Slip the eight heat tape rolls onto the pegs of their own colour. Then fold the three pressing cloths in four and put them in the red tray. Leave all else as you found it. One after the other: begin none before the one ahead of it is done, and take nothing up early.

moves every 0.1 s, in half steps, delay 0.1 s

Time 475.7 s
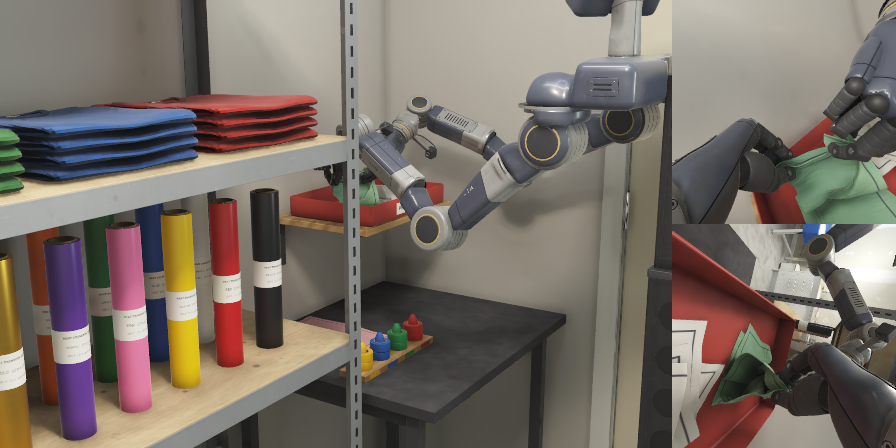C513 R512583765418557500509513401000t517538626i525552626m509551627r490543556l478542551e612578761 L494583755495587549549544425000t515461625i525449626m505451626r490457556l478458551e549594662

R487480523511498513500 L477476521512500507500
R487480525511500513500 L479476521512500507500
R484484529509504513500 L479482521512500507500
R478486533507508512500 L479486523512500507500
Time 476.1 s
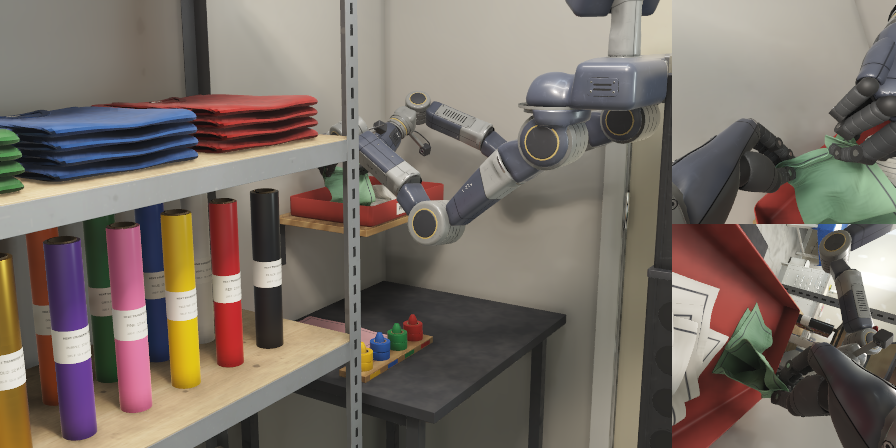C513 R508579770412548504507521402000t517538626i525552625m509551627r490543556l478542551e611575762 L490579761492583556546553429000t515461625i525449626m505451626r490457556l478458551e548591664

R478488531503512510500 L481488523510500507500
R482490527502512508500 L483490519508500507500
R487492521502510506500 L487492515506498506500
R493494514502508506500 L491492509506498504500
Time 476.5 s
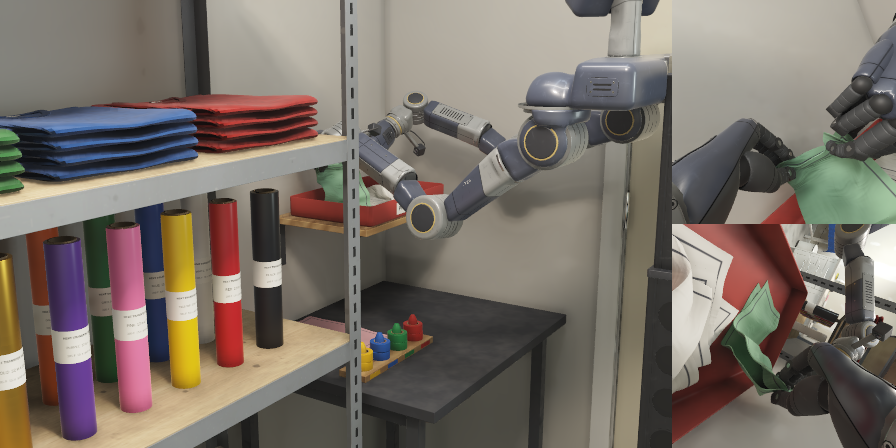C513 R503577777410542511499523403000t517538626i525552625m509551627r490543556l478542551e610572762 L485577767489578561543559432000t515461625i525449626m505451626r490457556l478458551e548589667

R498496508 L494494502
hold
hold
hold
